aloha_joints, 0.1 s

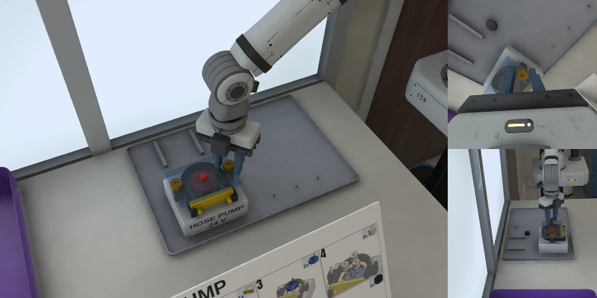R joints 2 46 81 0 53 137, 692 -23 102, 0 0 -100, -66 75 0, 32. Torso joints 480. Camera 926 492 794, -26 -60 -75, -91 41 -1
[0.036, 0.806, 1.417, 0.000, 0.917, 2.390, 0.29, 0.480]

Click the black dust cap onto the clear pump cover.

[0.038, 0.794, 1.416, 0.000, 0.929, 2.388, 0.29, 0.480]
